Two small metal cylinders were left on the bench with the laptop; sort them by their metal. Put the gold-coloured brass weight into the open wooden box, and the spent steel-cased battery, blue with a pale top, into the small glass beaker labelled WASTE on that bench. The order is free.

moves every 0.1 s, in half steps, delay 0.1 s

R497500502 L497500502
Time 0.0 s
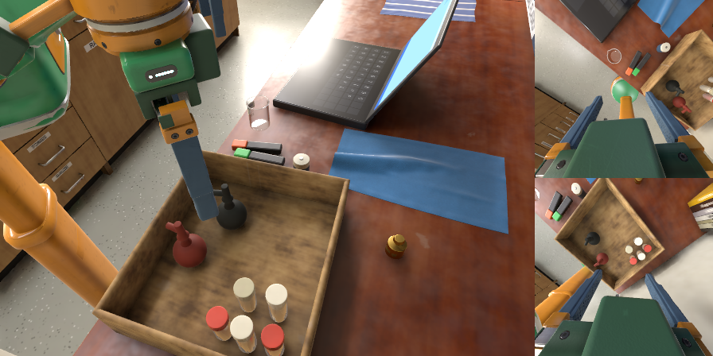C548 R479564303500600500538500408080e463522349 L471569398500600500538500407080e431522427

R497502502 L497504502
R497512502e500514500 L496514500e501516497
R498526501e500530500 L496526500e501530497
R498538501e502540499 L497538502e502540499
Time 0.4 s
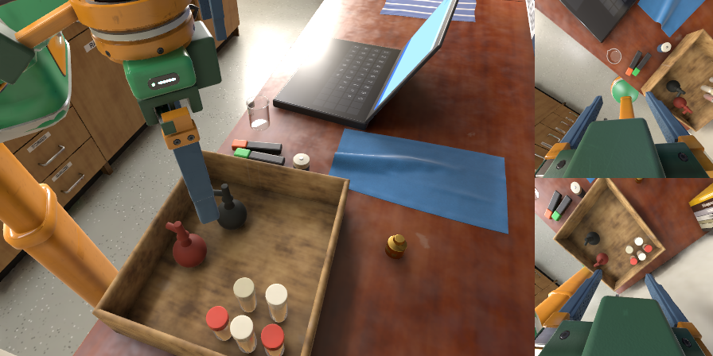C548 R478566304500600500538500408080e463523349 L471571398500600501538500407080e431524427

R496548500e503546501 L497550502e502544503
R496546500e501544502 L497548502e501542502
R497540502e500540500 L497540502e500540500
R497538502e500540500 L496538500e501540497
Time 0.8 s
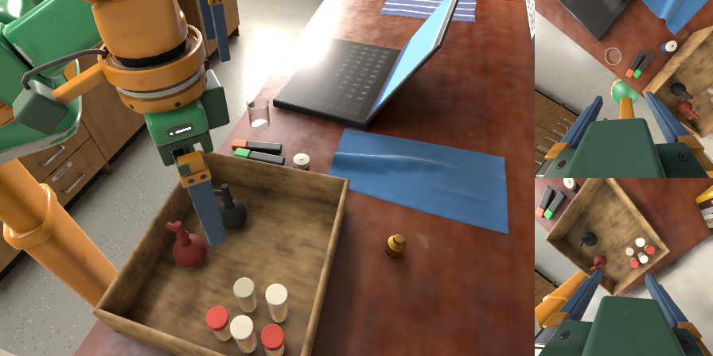C548 R479576303500600500538500407080e464532349 L471581398500600501538500408080e431533428

R496540500e500542500 L496540500e501542497
R496540500e500542500 L496540500e501542497
R497538502e500542500 L497540502e501542497
R498538501e500542500 L497538502e501542497
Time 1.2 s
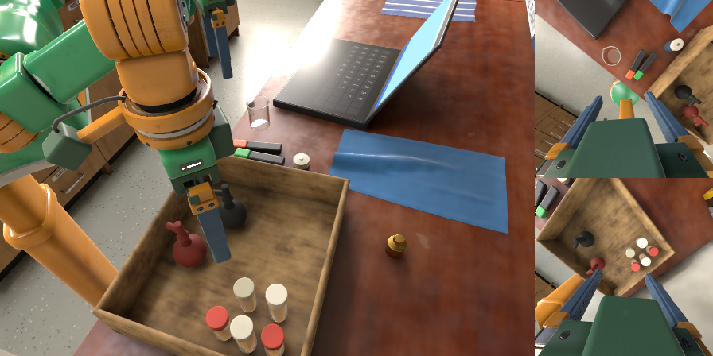C548 R478585303500600500538500407080e464541349 L471590398500600501538500408080e431541428

R498540501e500542500 L497538502e501542497
R497538502e500542500 L496540500e501542497
R497538502e500542500 L496540500e501542497
R497538502e500542500 L497538502e501540497
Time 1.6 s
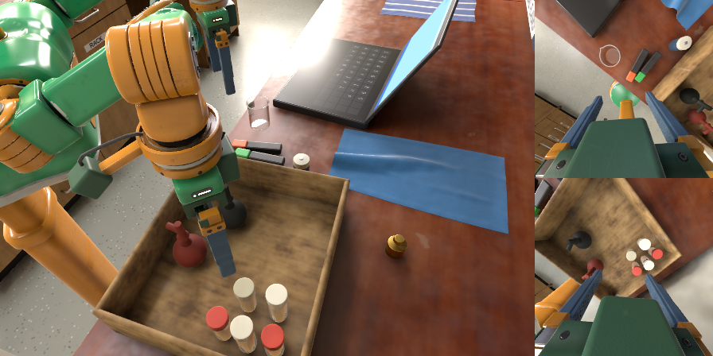C548 R478593303500600500538500408080e463550349 L471598398500600501538500408080e431550428

R497530502e499538498 L497530502e500536496
R497518499e498524497 L497518502e499526494
R497506499e501510497
hold
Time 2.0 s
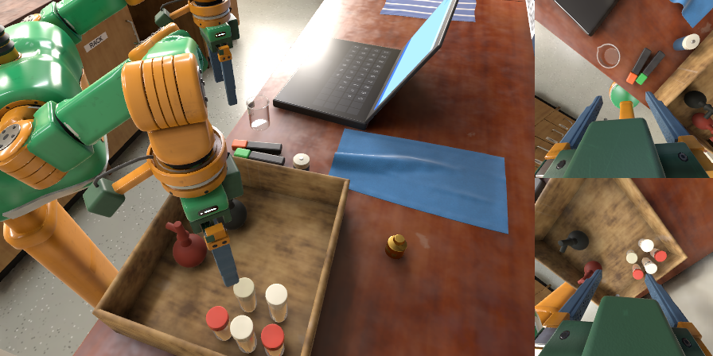C548 R479599303500600500538500408080e463557349 L471604399500600500538500408080e431557427

hold
hold
hold
L503502494500506496500
L513504486500512491500
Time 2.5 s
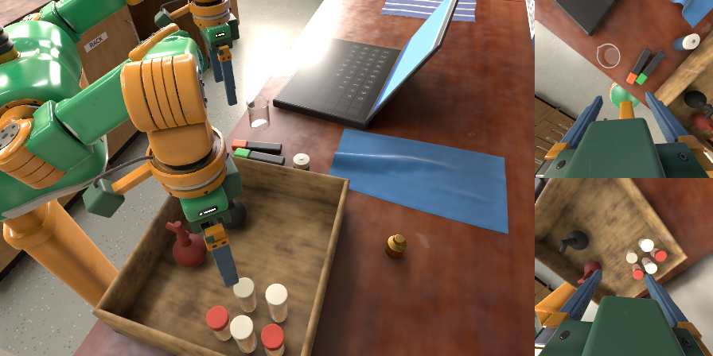C548 R479599303500600500538500407080e463557349 L471604399500600500538500408080e431557427

L524506477500518484500
L532508471500522479496
L537508468499524478500
L539508467498526476500
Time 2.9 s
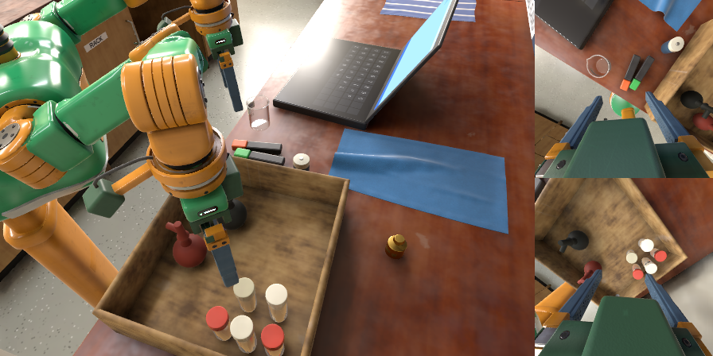C548 R478599303500600500538500407080e463557349 L477605394510599500526498403076e431558425

L539508467500526475500
L538508465500528475496
L540510464498528476500
L541510463497526474500
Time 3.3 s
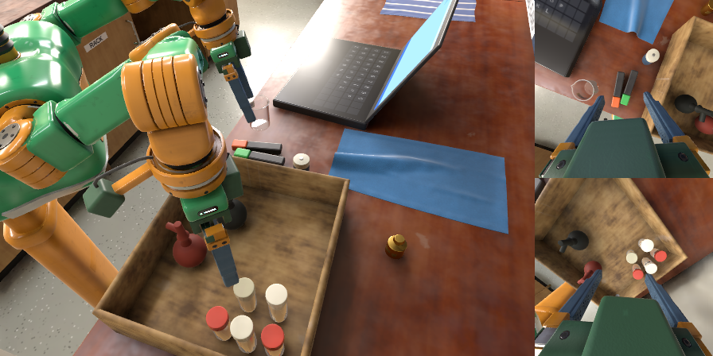C548 R479599303500600500538500407080e463557349 L485607386527596497506495400072e432560423

L541510463499526473500
L540510464500528475496
L540510464498528476500
L539512463498526476500
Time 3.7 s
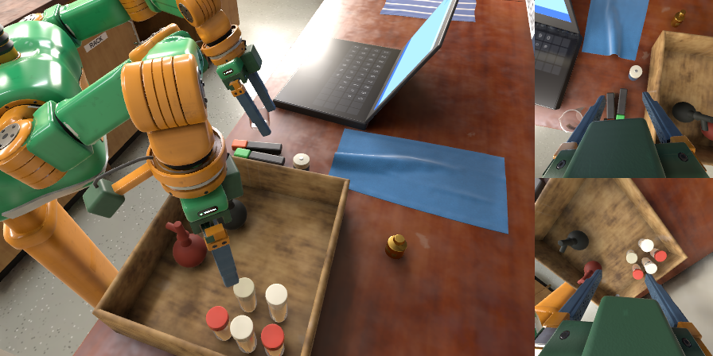C548 R479599303500600500538500407080e463557349 L495609378541590490485495401068e434563420

L540514464500524475500
L539516467498524476500
L529518475499518482500
L518520483499512489503
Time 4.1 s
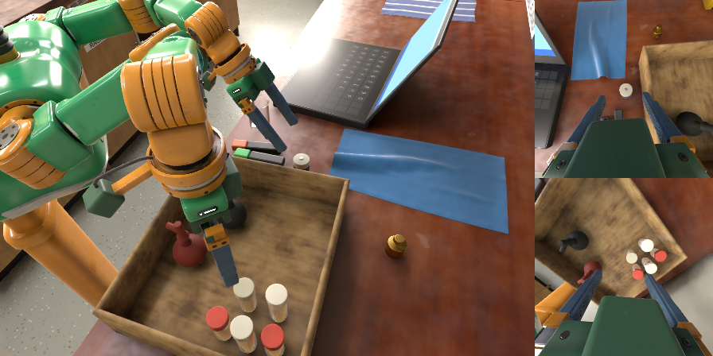C548 R479599303500600500538500407080e463557349 L504613370553583480466499406068e435568418

L510512492499506494500
L502504499500502496497
L497500502
hold
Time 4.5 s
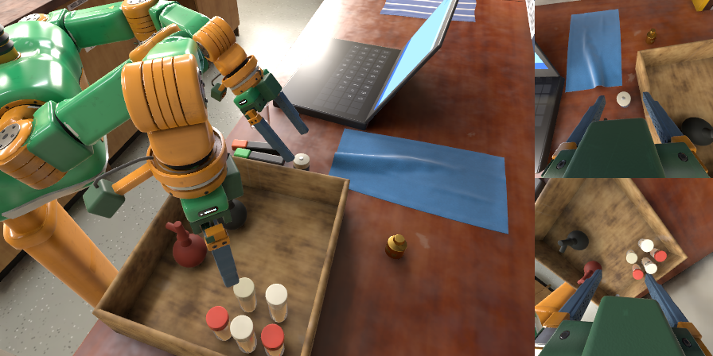C548 R479599303500600500538500407080e463557349 L507616368556580477461501408066e436571416

hold
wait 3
L495498503
L493498504
hold
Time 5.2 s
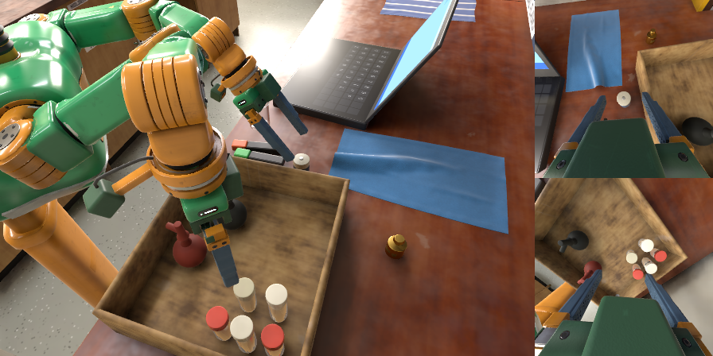C548 R479599303500600500538500407080e463557349 L506616368556579477461501408066e436571417

hold
hold
L502514499498500501494
L506528499498498501490
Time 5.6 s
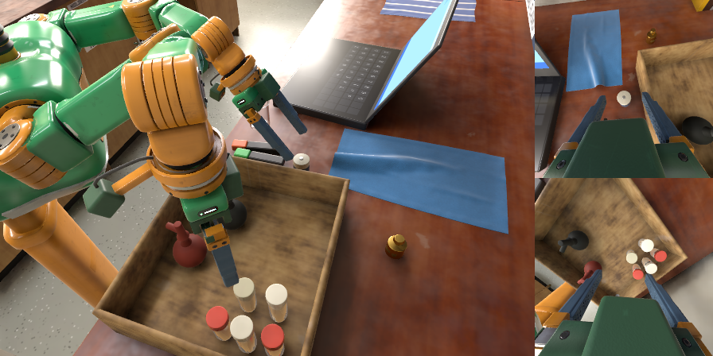C548 R479599303500600500538500408080e463557349 L506616368556579477461501408064e436571418

L509536500
L508536498
L506532499
L503524498
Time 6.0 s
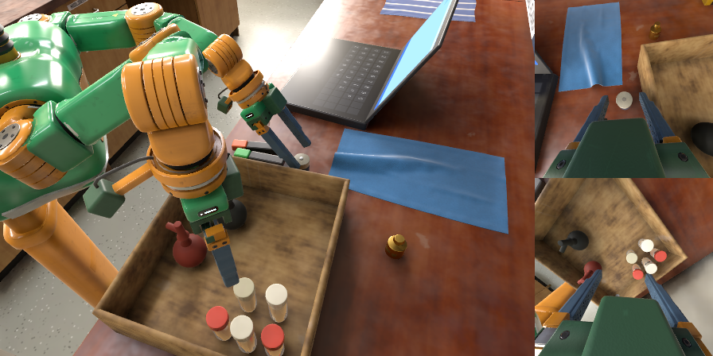C548 R479599303500600500538500407080e463557349 L509624368556580477462500408056e436575415

L500512500
hold
hold
L497498502500500500460
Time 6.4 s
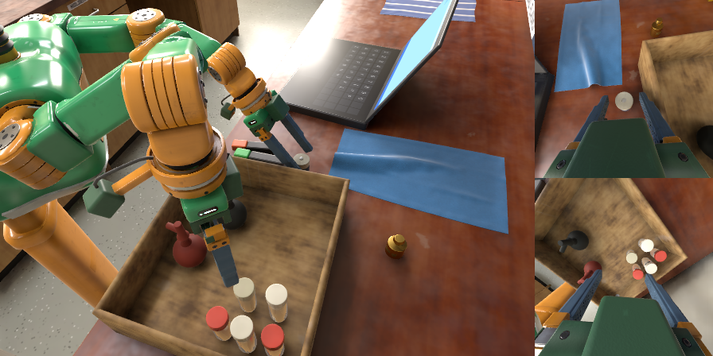C548 R479599303500600500538500407080e463557349 L510626367556580477462500408056e436577413

L497498502500500500460
L496500500500500500460
L496500500500500500490
L497496502500500500490
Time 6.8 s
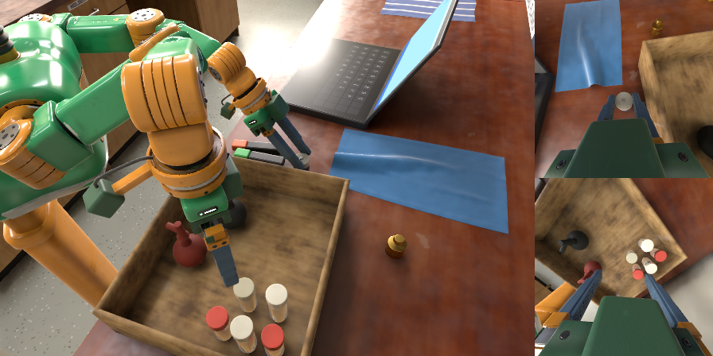C548 R478599303500600500538500408080e463557349 L510626367556580477462500408031e436577413

L494476506500500500490e499482503
L490452510e498468513
L482430526500502500500e495460532
L475420541
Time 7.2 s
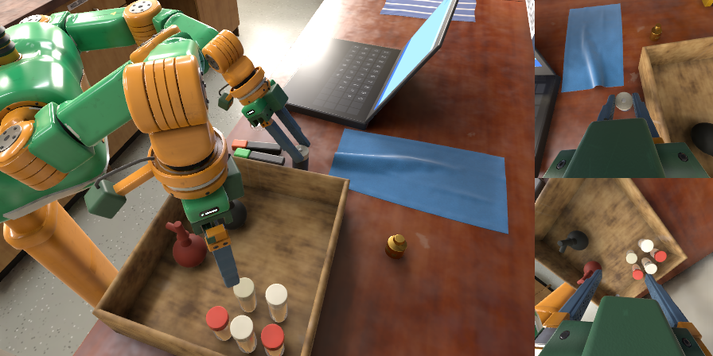C548 R479599303500600500538500408080e463558349 L509619369556580477462500408031e436574414

L473434550500504500500
L473458547
L484480529
L492494511500500500500
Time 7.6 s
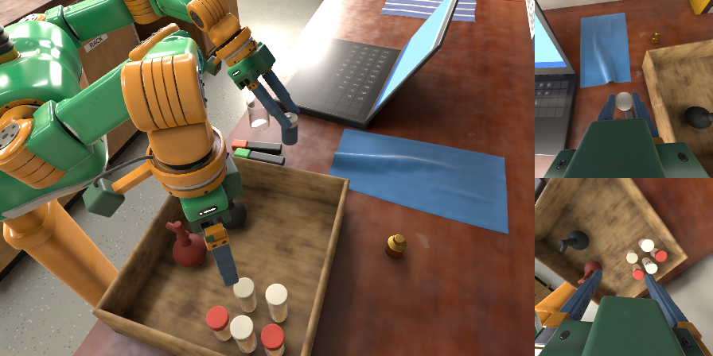C548 R478599304500600500538500408080e463557349 L504607378555580476460500408031e434566426

hold
hold
L479498512
L457496526500502500500
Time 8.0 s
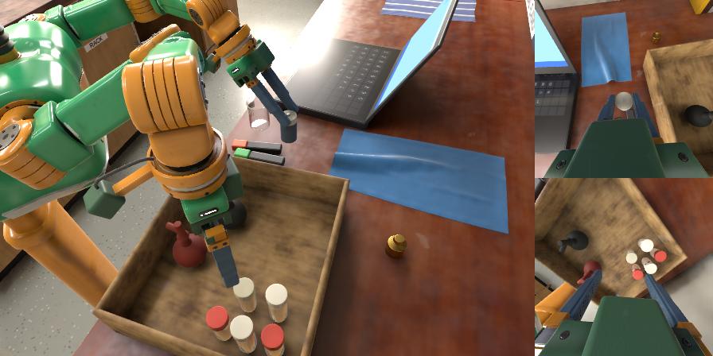C548 R479599303500600500538500407080e463557349 L504607379555580476460500408031e433566427

L435496540500504500500
L423494554500504500500e460492580
L430494571500506500500e449494581
L446496587501506502500
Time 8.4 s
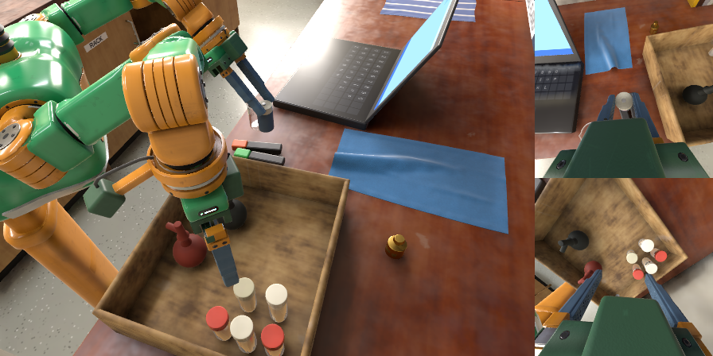C548 R478599303500600500538500408080e463557349 L490606388556579474458501409031e427565441

L471496596502506503500
L493496595501504502500
L503496576
L503496551502500499500
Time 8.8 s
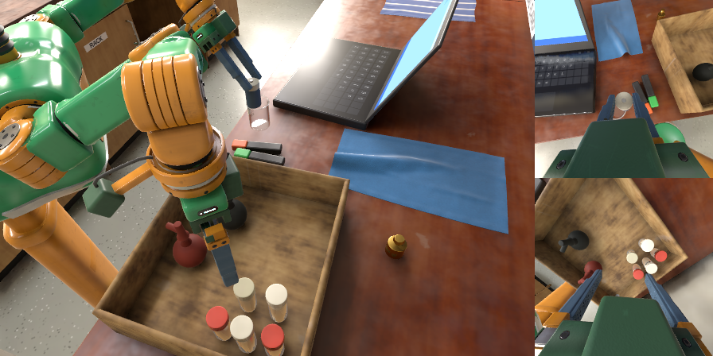C548 R478599304500600500538500408080e463557348 L486605408554579472454500411031e416567455

L500496525
hold
L498498501500500500500
hold
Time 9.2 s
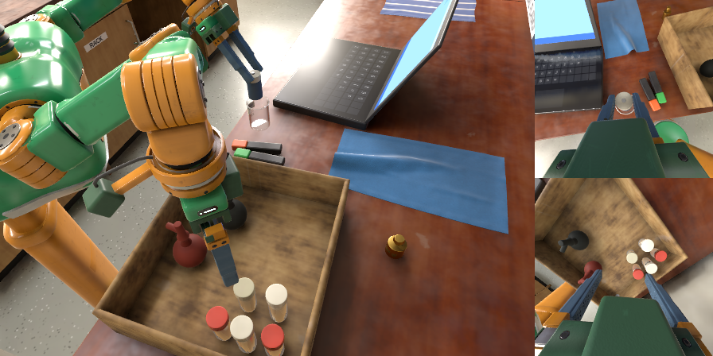C548 R478599303500600500538500407080e463557348 L486605413554579472454501411031e413568458

hold
L497522499
L497544499
L499554498
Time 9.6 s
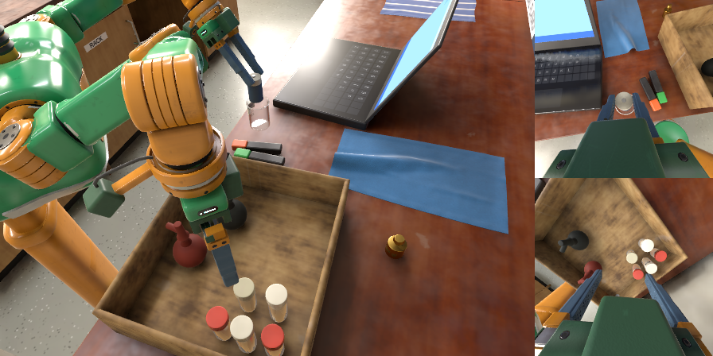C548 R478599303500600500538500408080e463557348 L486608412554579472454501411031e413569458

L499554498
L497544499
L496528500
L496514500
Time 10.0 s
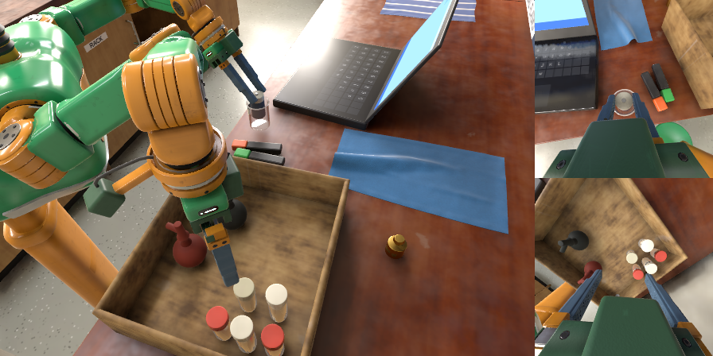C548 R479599303500600500538500408080e463557348 L487619412554579472454500411031e413575459

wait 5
L498498501
hold
hold
L497498499
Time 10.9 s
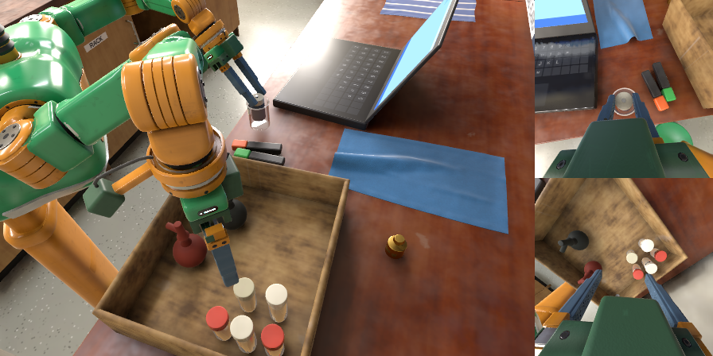C548 R478599303500600500538500408080e463557348 L487620412554580472454500411031e413575458

hold
L497500499500500500517
hold
hold
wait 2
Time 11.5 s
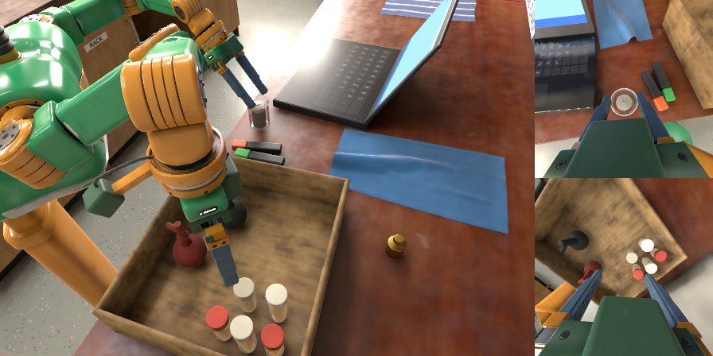C548 R478599303500600500538500407080e463557348 L487620412554580472454500411048e413575458

hold
R522504502502506495500e498496501 L498484501e502486499
R549510505500512488496e497492499 L498464501
R578518505499520482500e496490497 L497442499
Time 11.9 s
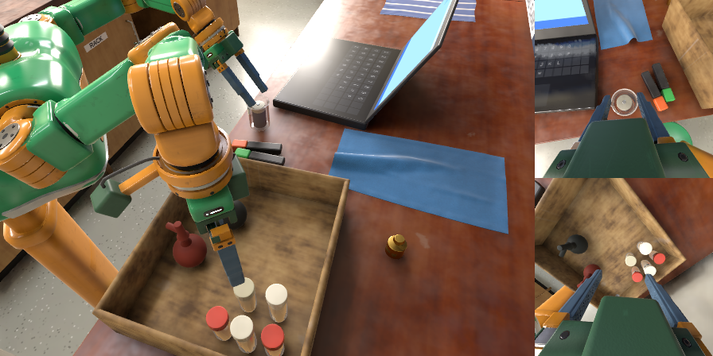C548 R482599304503600500535499406078e463557348 L487617412554580472454500411048e413574458

R600522506501524477500e503502494 L497428499
R611524511503528473500e510514492 L497422499
R613524518502530471495 L499426498
R613524526501530470500 L498442501
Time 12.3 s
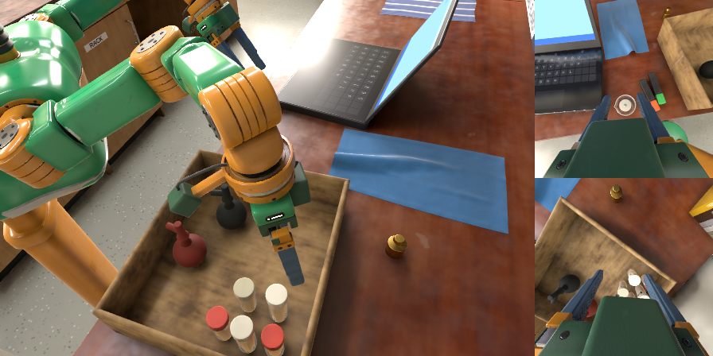C548 R504605306517598499517496401071e464557347 L487602412554580472454500411048e414567457

R609524536501528470500 L497460502
R604522547501528470500 L498480501
R599522555501528470496 L498494501
R593528560501528470500
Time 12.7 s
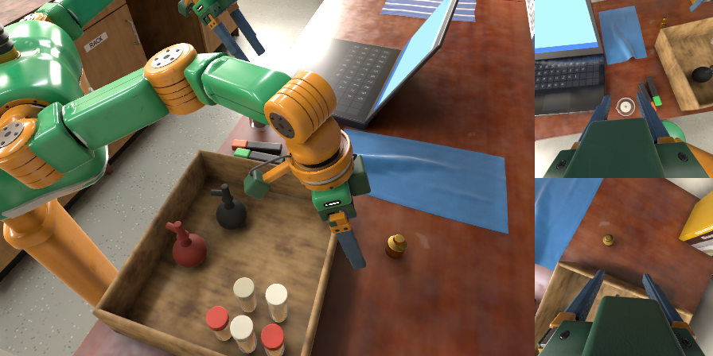C548 R527610314535593494494496400067e466564348 L487595412554580472454500411048e414563455

R584532556503524473500
R561534539503516480500
R537530521502508487500
R517518509502504492500
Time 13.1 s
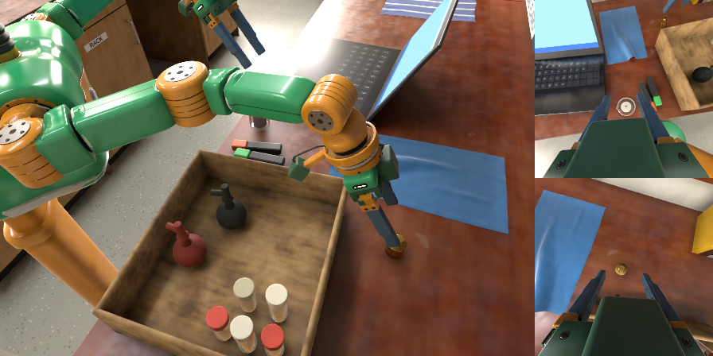C548 R542617323547588488479498402067e467571350 L487595412554580472454500411048e414563455

R504506503502500495503
hold
R496498500500500500496
hold
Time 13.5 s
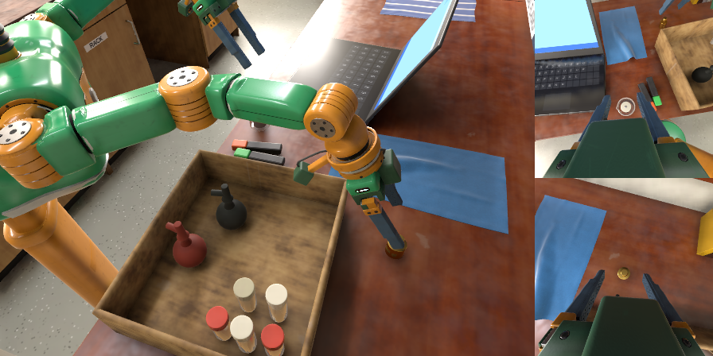C548 R544619324549586489478500402070e467573350 L487595412554580472454500411048e414563455

L497500499
hold
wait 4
R494500501
hold
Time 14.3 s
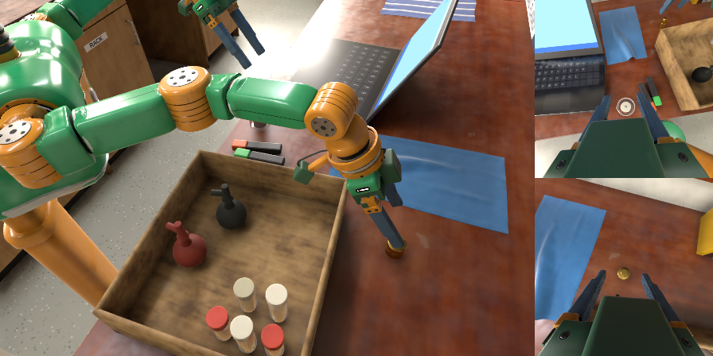C548 R544619324549586489478500402066e467573349 L487595412554580472454500411048e414563455

R496498500
hold
hold
R501522497500500500494
R506544494499500498490
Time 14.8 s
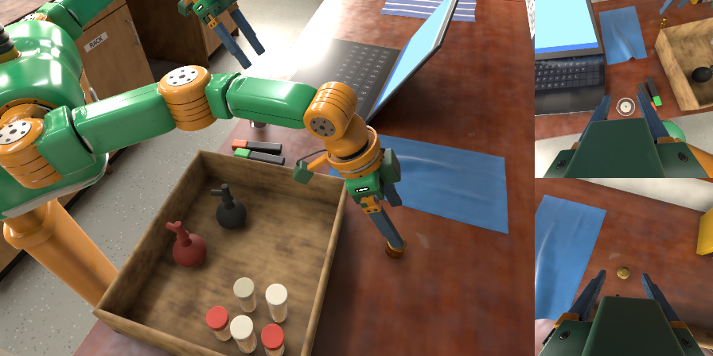C548 R544619324549586489478500402066e467573350 L487595412554580472454500411048e414563455

R511562491
R514570492
R510558494500500500500
R506540499
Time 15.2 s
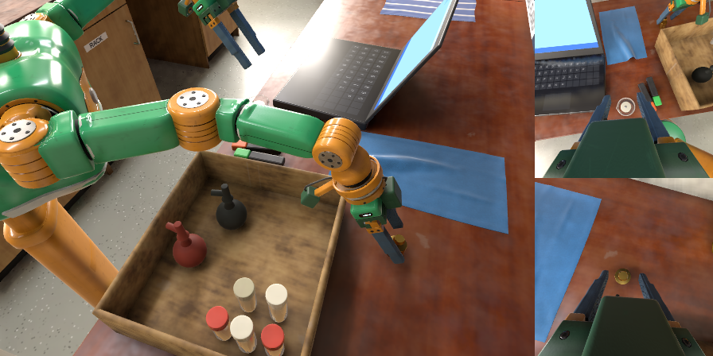C548 R547633322549586488478499403056e468579346 L487595412554580472454500411048e414563455

R502520499
hold
hold
R495498503500500500460
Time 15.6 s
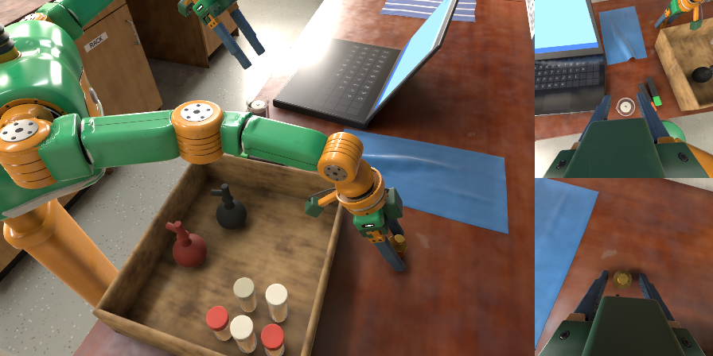C548 R548637322549586488478499403056e469582343 L487595412554580472454500411048e414563455

R497498502500500500460
R496498500500500500460
R496498500500500500490
R496496500499500498490
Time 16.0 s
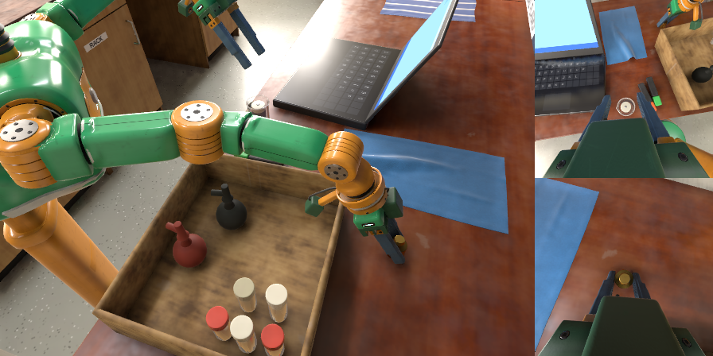C548 R548637322549587488478499403031e469582342 L487595412554580472454500411048e414563455

R494482501499500498490
R491466500
R486446499500498500500
R478430498500496500500
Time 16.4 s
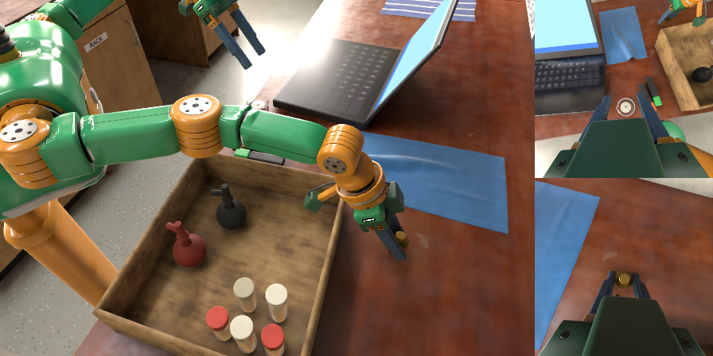C548 R547631322549586488478499402031e468579345 L487595412554580472454500411048e414563455

R469426497500494500500
R461432496500492500500
R463448495500492500500
R470464496500492500500
